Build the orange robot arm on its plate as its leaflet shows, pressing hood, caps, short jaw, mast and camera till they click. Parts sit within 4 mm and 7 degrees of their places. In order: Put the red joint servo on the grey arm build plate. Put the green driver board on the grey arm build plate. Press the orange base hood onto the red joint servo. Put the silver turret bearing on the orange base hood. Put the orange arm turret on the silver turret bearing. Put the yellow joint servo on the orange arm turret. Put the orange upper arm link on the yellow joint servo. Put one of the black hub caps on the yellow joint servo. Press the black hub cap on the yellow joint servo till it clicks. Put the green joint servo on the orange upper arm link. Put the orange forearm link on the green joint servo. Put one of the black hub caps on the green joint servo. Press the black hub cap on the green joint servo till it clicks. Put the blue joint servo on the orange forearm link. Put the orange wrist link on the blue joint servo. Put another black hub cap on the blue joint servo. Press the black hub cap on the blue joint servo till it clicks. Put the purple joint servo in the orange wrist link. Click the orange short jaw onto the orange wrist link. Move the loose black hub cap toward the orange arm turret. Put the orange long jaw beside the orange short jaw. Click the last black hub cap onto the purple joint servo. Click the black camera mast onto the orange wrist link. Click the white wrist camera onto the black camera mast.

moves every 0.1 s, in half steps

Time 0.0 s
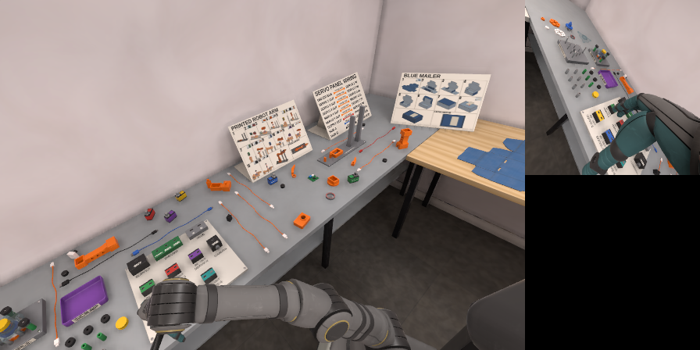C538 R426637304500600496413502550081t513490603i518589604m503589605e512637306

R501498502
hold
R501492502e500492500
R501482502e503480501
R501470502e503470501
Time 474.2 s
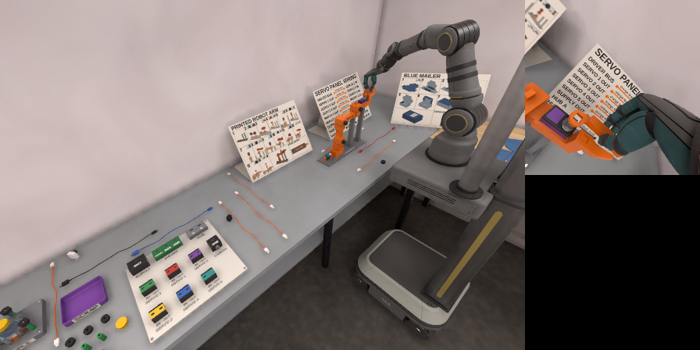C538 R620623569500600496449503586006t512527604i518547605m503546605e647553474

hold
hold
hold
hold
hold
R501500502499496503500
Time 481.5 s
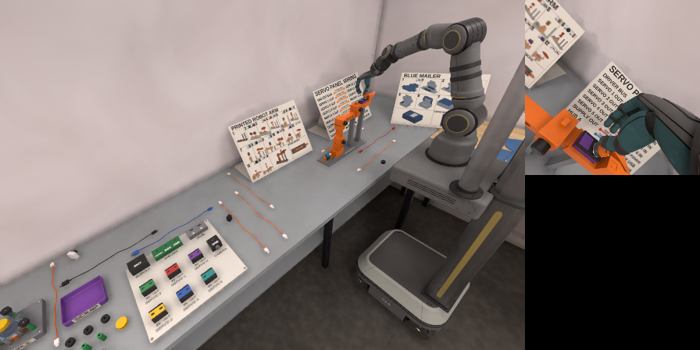C538 R608623560496600495444502583013t511527604i518552605m503552605e647551469

R501510502
R498508501
R498508501
R498508501
R500508500
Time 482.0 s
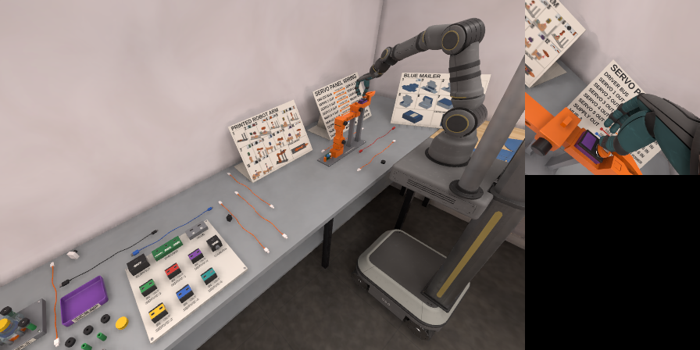C538 R608625560496600495444502583013t511527604i518552605m503552605e647551469

R500506500
R498506501
R498506501
R500506500
hold
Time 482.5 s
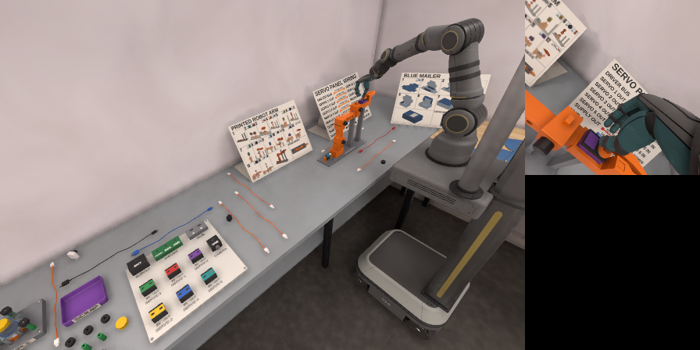C538 R607627560496600495444502583013t511527604i518552605m503552605e647551470

hold
R501502502
hold
hold
R500486500
R500468500
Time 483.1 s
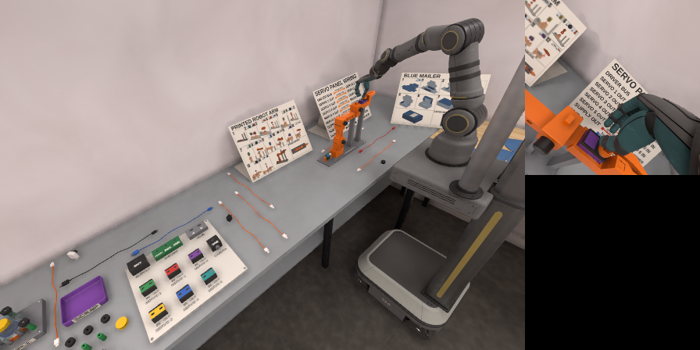C538 R608627560496600495444502583012t511527604i518552605m503552605e647551470

R497454499
R499454498
R500470500
hold
hold
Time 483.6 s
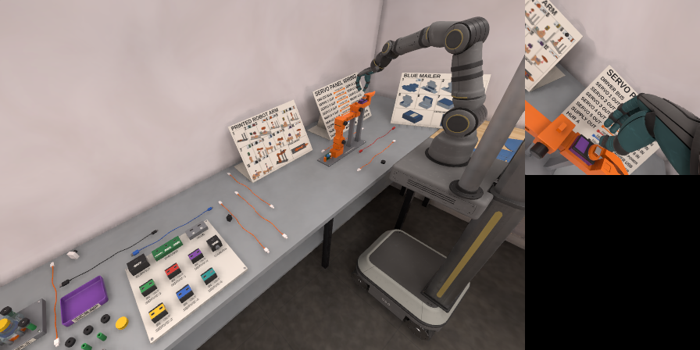C538 R607618559496600495444502583013t511527604i518552605m503552605e648550467

hold
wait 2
R501488491494514500500t502493500i502506500m502506500
R504480480489528497500t502488500i502512500m502512500
R506482467484538495500t502485500i502515500m502515500
R508494458483540493500
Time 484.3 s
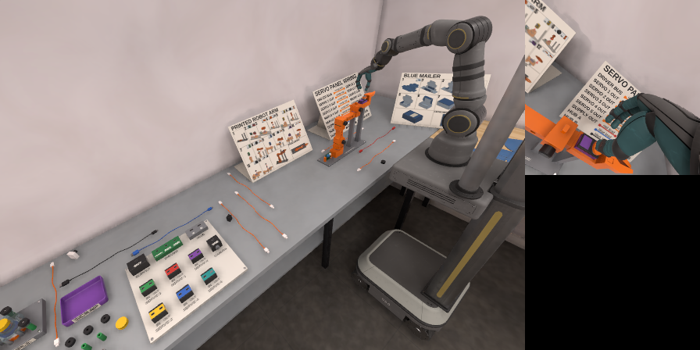C538 R608616556496599490456507589033t513517604i520562605m505563605e648549465

R511508455483540493500
R514516452485542492500t500497500
R518528449484542490500
R519536446486542490500
R521544445488542489500
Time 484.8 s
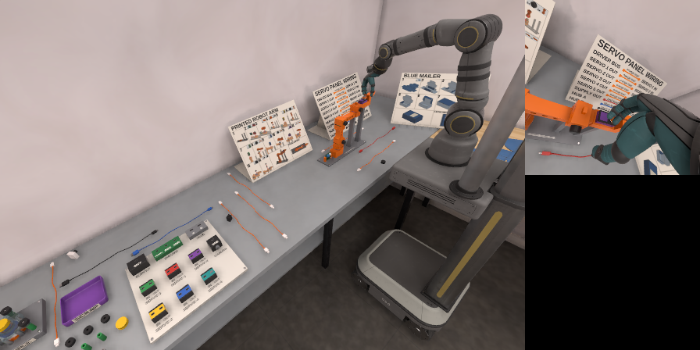C538 R611620545497598480484519597045t513511604i520568605m506568605e651548459

R521552445490542488500
R525556446492542488500
R525560446495542489500
R525566446496544489500
R525572446498544488500
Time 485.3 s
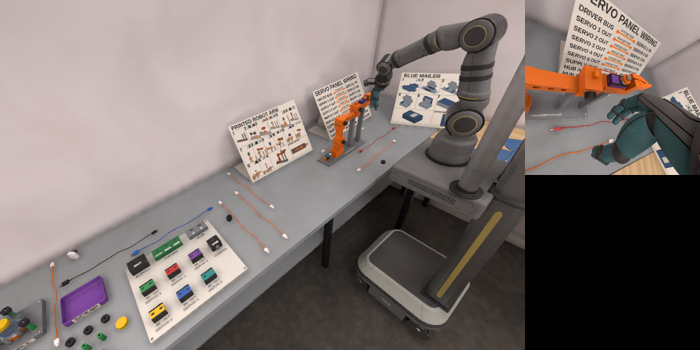C538 R617633531498597474521525594045t513511604i520568605m506568605e652547457

R525576446500544487500
R527580446503542489500
R528580443505542490500
R528582443508542491500
R526582442512542492500
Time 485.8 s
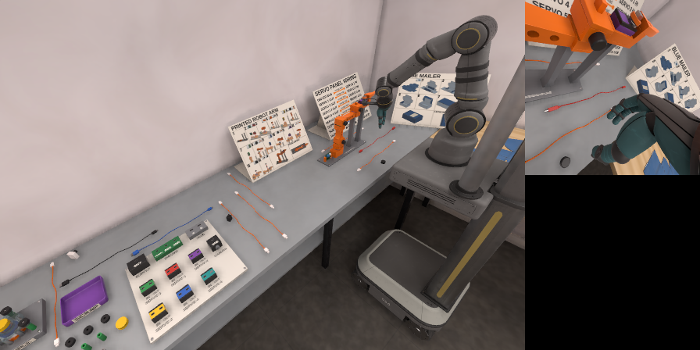C538 R623651518498597478553520582045t513511604i520568605m506568605e647548458

R523586440514542491500
R522586441517542493500
R518582442518540497500e420530500
R515578447520538498500
R511572455521534500500
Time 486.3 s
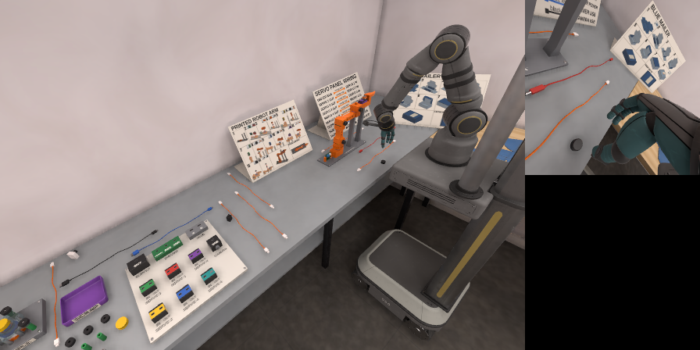C538 R627669506498599490575508565045t513511604i520568605m506568605e631554459

R507562469517528501500
R504548480513520502500
R501528491
hold
R501502502501500502500
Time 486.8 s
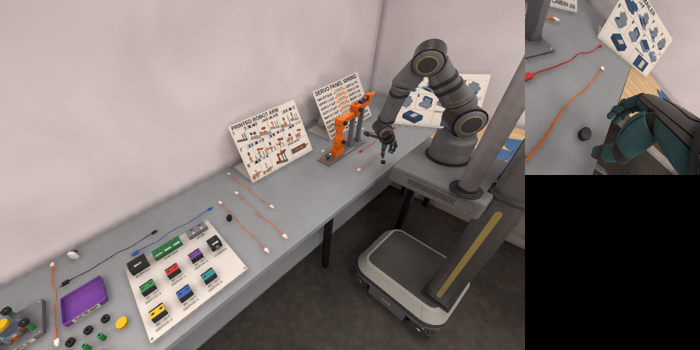C538 R629680500497600501585502552045t513511604i520568605m506568605e619561458

hold
hold
R499526509
R496552516
R496560516
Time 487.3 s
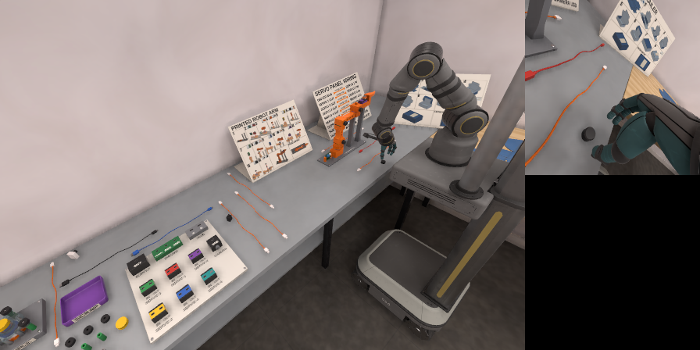C538 R628685501496600501585502552045t513511604i520568605m506568605e615564459

R497548509
R499534504
R501526504
R501516504
hold
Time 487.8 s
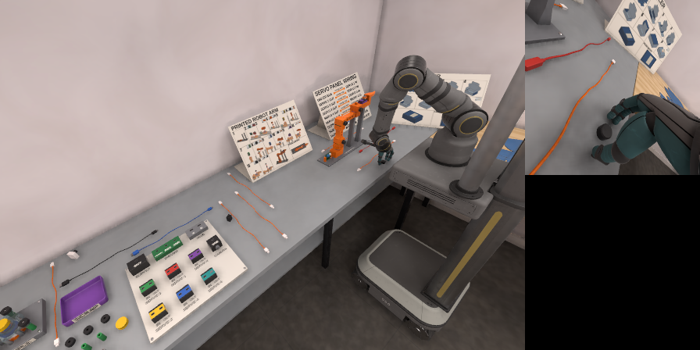C538 R628693502496600501585502552045t513511604i520568605m506568605e608572460

hold
hold
Rt500506500i500495500m500495500
hold
Rm500495500
Rt500504500i500496500m500495500
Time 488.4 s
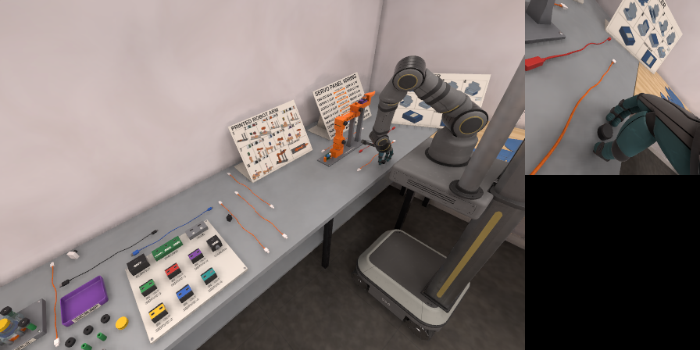C538 R628693502496600502585502552036t513515604i520564605m506564605e608572460

Rt500504500i500496500m500495500
Rt500504500i500496500m500495500
Rt500504500i500496500m500495500
Rt500504500i500496500m500495500
Rt500504500i500496500m500495500
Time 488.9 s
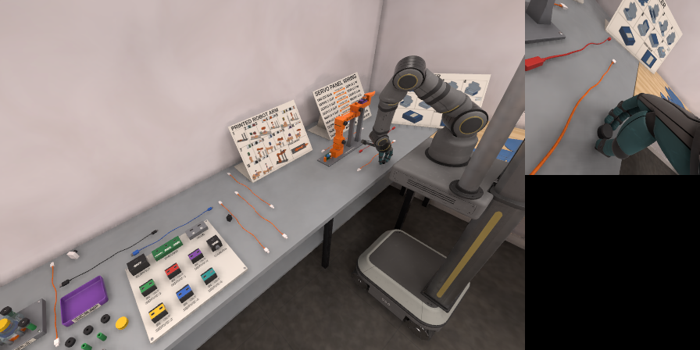C538 R628693502496600502585502552023t513520605i520557605m506556605e608572460

Rt500505500i500496500m500495500
Rt500505500i500496500m500495500
Rt500505500i500496500m500495500
Rt500500499i500496500m499500500
Rt500505499i500499500m499498499
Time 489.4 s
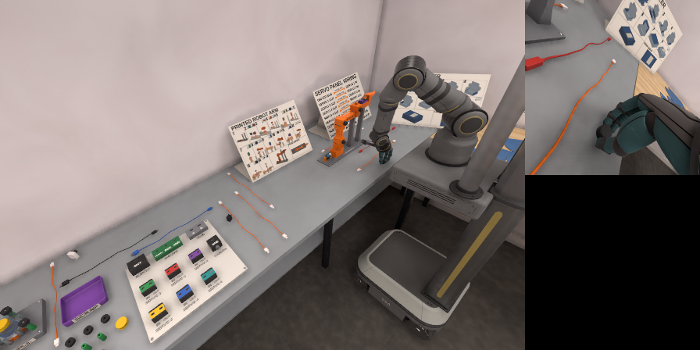C538 R628693502496600501585502552018t513522605i520553605m505552606e608572460

Rt500510497i499498499m499496498
Rt501516496i499496498m500494497
Ri499494498m500494497
hold
hold
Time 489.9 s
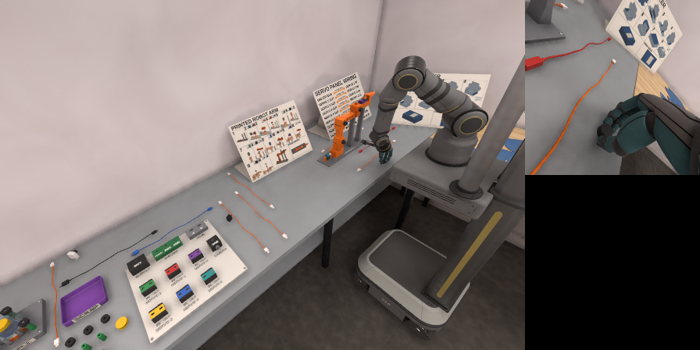C538 R628693502496600502585502552014t513525604i520554605m505551605e608572460

R500484500
R499468503498500501500m500494498
R499448517487494506500
R500436535476484512500
R503420556471476515500
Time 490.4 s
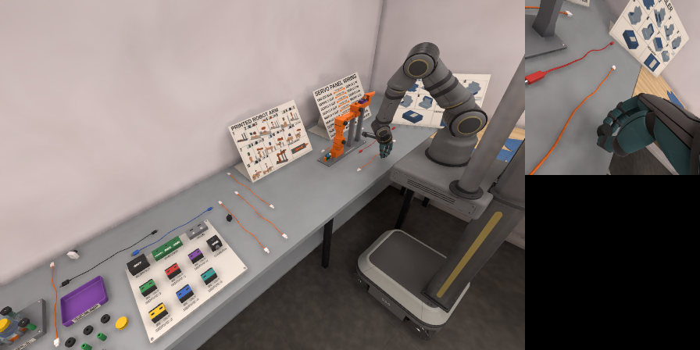C538 R628684505492599492582511556014t513525604i520554605m505551605e617564463

R502410566474468518500
R497402572483464518500
R495400571489460518500
R489400566495458516500
R488402562498458513500
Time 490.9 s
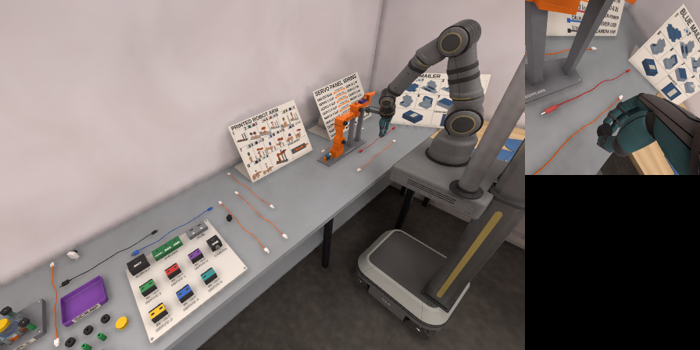C538 R627664519484596478563527573014t513525604i520554605m505551605e641551465

R485406561502456512500
R488410556505456511500
R487414554507456510500
R486418550509456508500
R484422551510456505500
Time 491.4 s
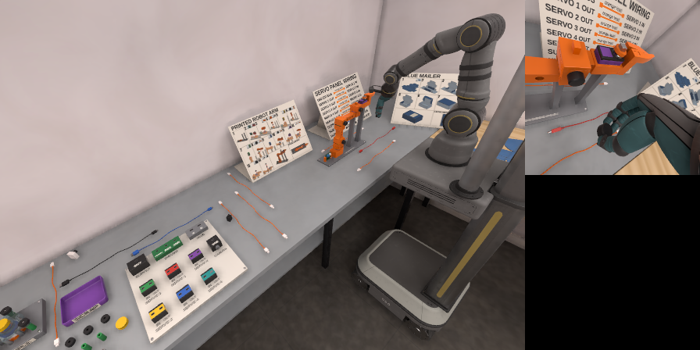C538 R623642533484596476529528592014t513525604i520554605m505551605e652548459

R481428548510456505500
R483432547512456505500
R483436545512458505500
R483440545514458504500
R480446544513456502500
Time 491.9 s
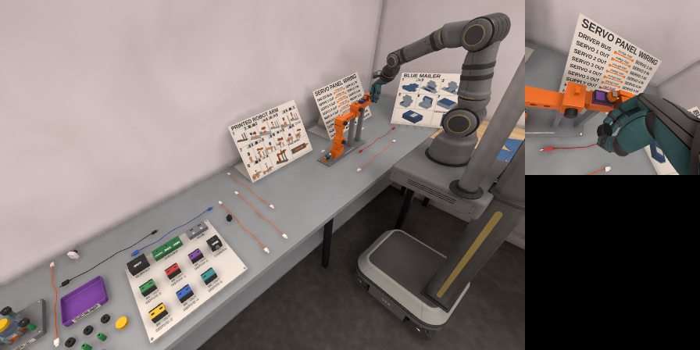C538 R620628543488597480499520598014t513525604i520554605m505551605e654547458

R482454543513456500500
R481460541513456500500
R481470541515458500500
R483478541515458500500
R485492540514458498500
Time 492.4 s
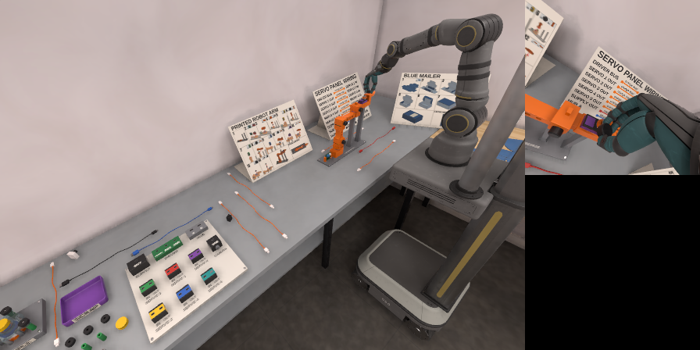C538 R615619553494599487466510594014t513525604i520554605m505551605e652548462

R487502538514458498500
R489516531516458497500
R493522523513464496500t500512496i498493497
R496518514510476497500
hold
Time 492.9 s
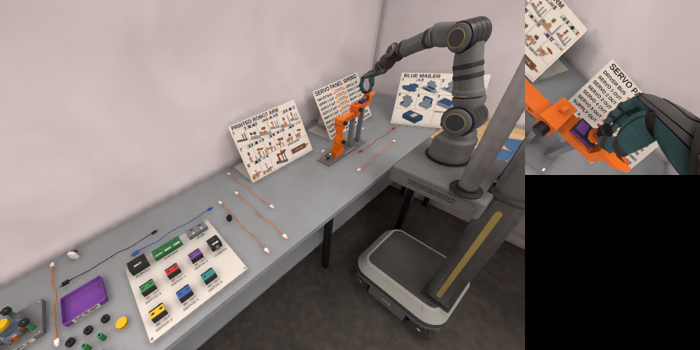C538 R613622560499600496440502580014t513525604i519553604m505551605e650550468

hold
hold
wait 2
R500508500
R499516498
R497516499
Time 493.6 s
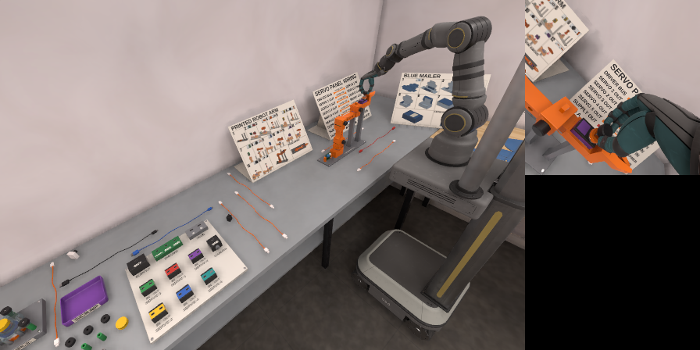C538 R613623560499600497440502580014t512525604i519553604m505551605e650550469

hold
hold
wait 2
R503498501
R503498503
hold
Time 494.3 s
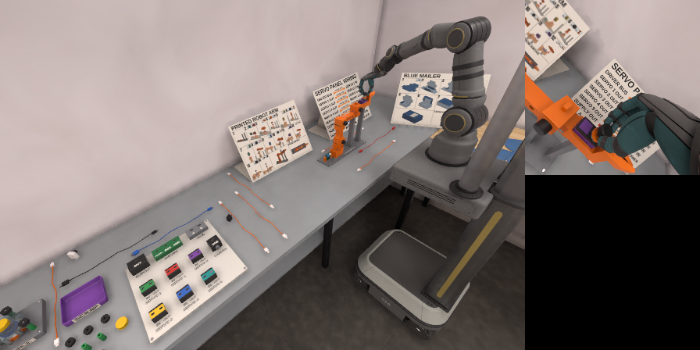C538 R613624560499600497440502580014t512525604i519553604m505551605e650550469

hold
R501502502
R501504502
R499506503
R499506503
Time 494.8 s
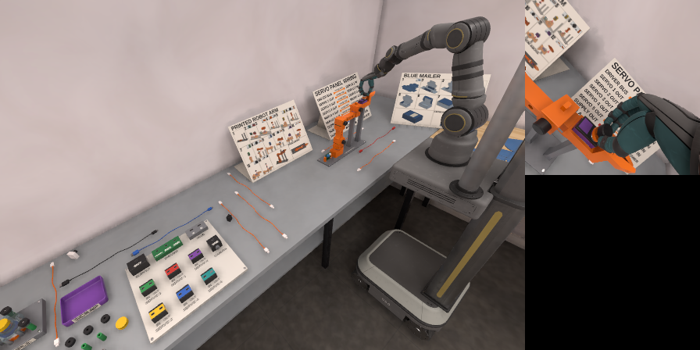C538 R613625560499600497440502580014t512525604i519553604m505551605e650550469

R501506502
R501504502
R501504502
R500504500i500494499m500493497
R500504500
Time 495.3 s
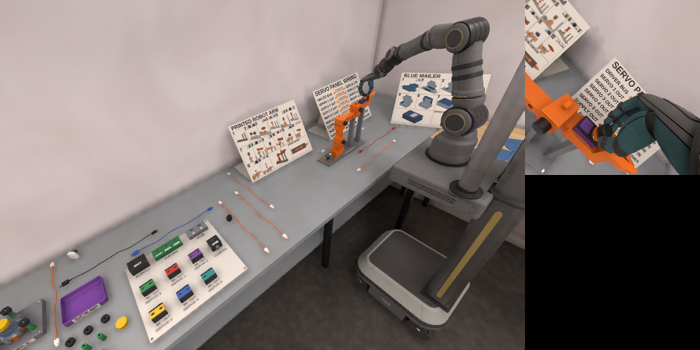C538 R613626560499600497440502580014t512525604i520553605m506551605e650550470

Rt501511497i499495499m500494497
R501498502
R501496502
hold
hold
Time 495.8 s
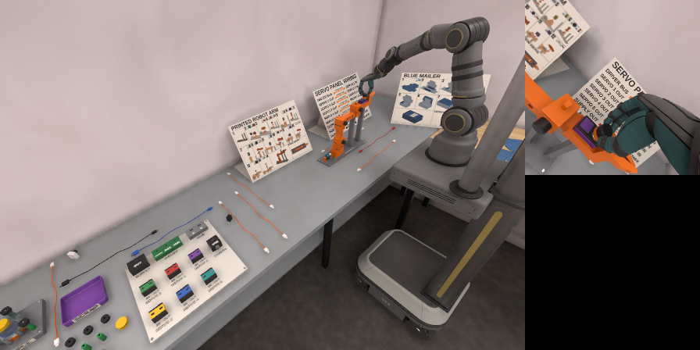C538 R613626560499600497440502580015t513525604i519553605m506551605e650550470

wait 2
R501498502
R501494502t501512497i499494499
R499494503i499494498
R499494503t501513496
R499498504
R499502503
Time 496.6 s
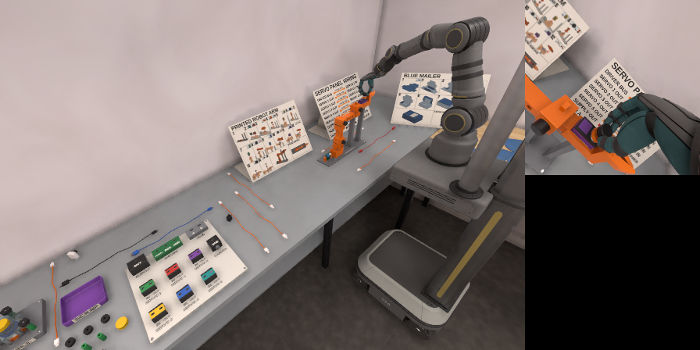C538 R613625560499600497440502580015t513525604i519553605m506551605e650550470

R501504502
R502504499
hold
R499502498
R498502501
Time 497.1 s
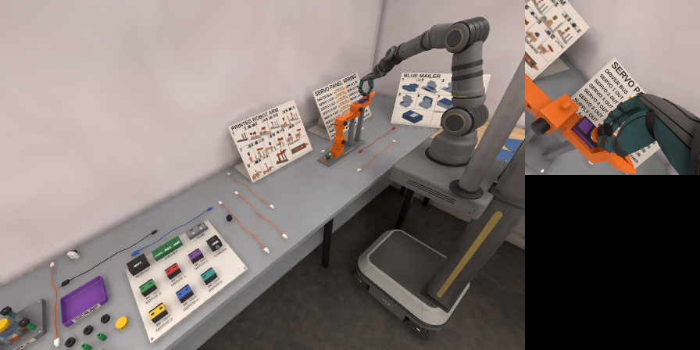C538 R613625560499600497440502580014t513525604i519554605m506551605e650550470

R497502503
hold
R499502504
R501502504
R504502505
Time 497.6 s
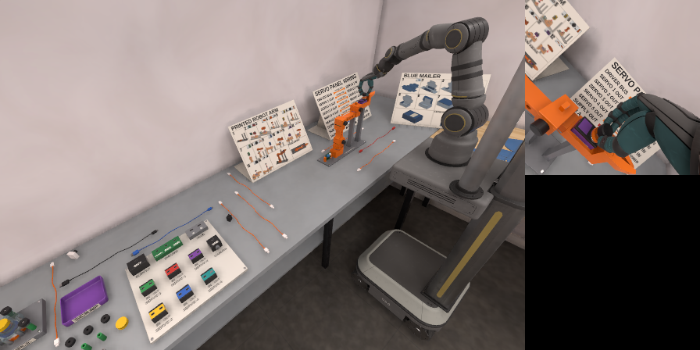C538 R612625561499600497440502580015t513525604i519553605m506551605e650551470

R503502503
R504502501
R502502499
R501502497
R499504498
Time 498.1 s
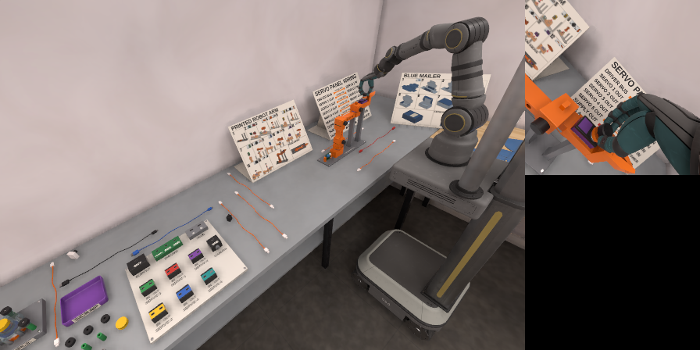C538 R613625560499600497440502580014t513525604i519554605m506551605e650551470

R498506501
R499508503
hold
R501500502
hold
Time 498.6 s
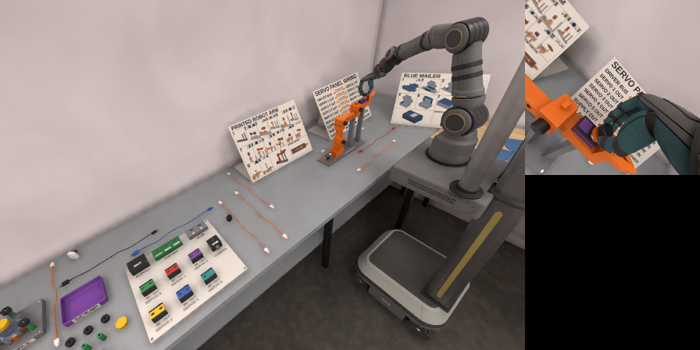C538 R613626560499600497440502580014t513525604i519554605m506551605e650551470

hold
hold
hold
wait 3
Rt500512497i499493498m499493497
hold
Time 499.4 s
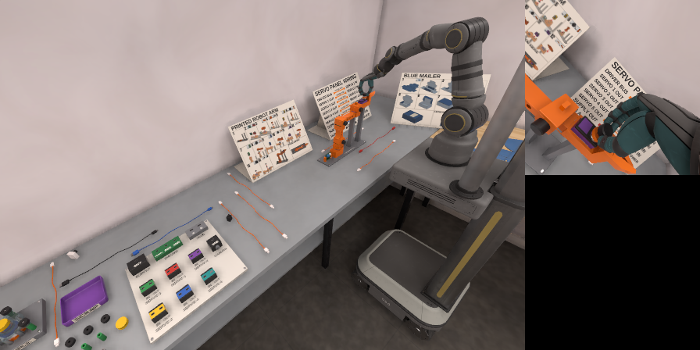C538 R613625560499600497440502580014t513525604i519554605m506551605e650551470

hold
hold
hold
hold
hold
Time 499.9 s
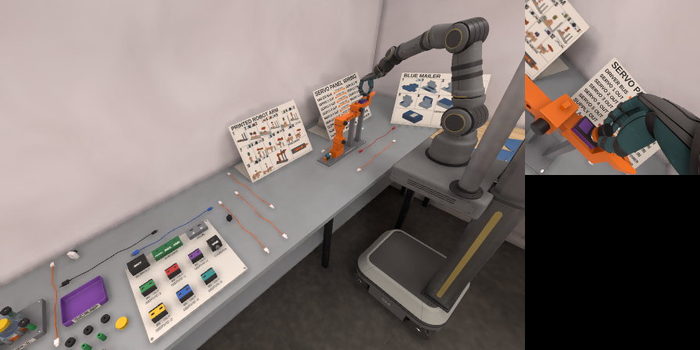C538 R613625560499600497440502580014t512525604i519553605m505551605e650551470

hold
hold
hold
hold
hold
